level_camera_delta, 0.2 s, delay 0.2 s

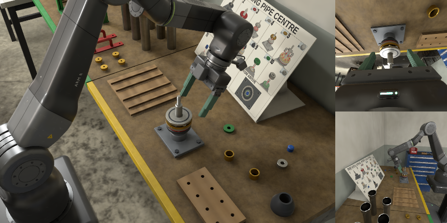R 60 681 744, -44 86 -24, 48 0 -87, 88. Base. Camera 809, -1 69 72, 100 2 0

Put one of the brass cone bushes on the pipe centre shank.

R539508477501500500484 B500500500
